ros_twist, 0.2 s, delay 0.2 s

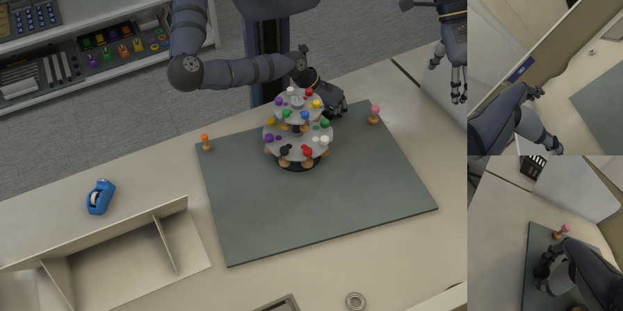R 339 75 31, 0 0 -100, 38 92 0, 26, tips 15 23 124, 24 64 126, 6 65 125, -10 40 66, -22 39 59. L 570 250 302, 0 0 -100, -100 0 0, 96, tips 15 12 123, 21 -106 124, 4 -106 125, -13 -107 122, -28 -104 102. Camera 1249 -313 1045, -63 6 -77, 21 97 -10

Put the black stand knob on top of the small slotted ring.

right_twist: {linear: {x: 0.000, y: -0.005, z: 0.069}, angular: {x: 0.00, y: 0.00, z: 0.17}}
right_gripper: {position: 0.009}
right_thumb: {thumb_x: 0.000, thumb_y: 0.000, thumb_z: 0.000}
right_index: {index_x: 0.000, index_y: -0.007, index_z: -0.002}
right_middle: {middle_x: 0.000, middle_y: -0.005, middle_z: -0.003}
right_ring: {ring_x: 0.000, ring_y: 0.000, ring_z: -0.013}
right_little: {little_x: -0.001, little_y: -0.002, little_z: -0.007}
left_twist: {linear: {x: 0.000, y: 0.000, z: 0.000}, angular: {x: 0.00, y: 0.00, z: 0.00}}
left_gripper: {position: 0.096}
left_thumb: {thumb_x: 0.000, thumb_y: 0.000, thumb_z: 0.000}
left_index: {index_x: 0.000, index_y: 0.000, index_z: 0.000}
left_middle: {middle_x: 0.000, middle_y: 0.000, middle_z: 0.000}
left_ring: {ring_x: 0.000, ring_y: 0.000, ring_z: 0.000}
left_little: {little_x: 0.000, little_y: 0.000, little_z: 0.000}
